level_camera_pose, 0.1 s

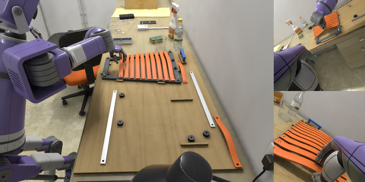R -123 640 1152, 26 97 2, 97 -26 0, 27, tips 15 26 125, 23 68 125, 7 68 125, -10 36 63. L -629 494 1130, 0 100 0, -95 0 -30, 96, tips 15 12 123, 21 -106 124, 4 -106 125, -13 -107 122. Base. Camera 1479, -2 61 79, 100 3 0
R469660538526597502597474500027t500500500i500500500m500500500r500500500 L343623532500600500405500470096t500500500i500500500m500500500r500500500 B500500500

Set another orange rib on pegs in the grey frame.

R473653533525597502597475500032t500497500i500502500m500502500r500502501
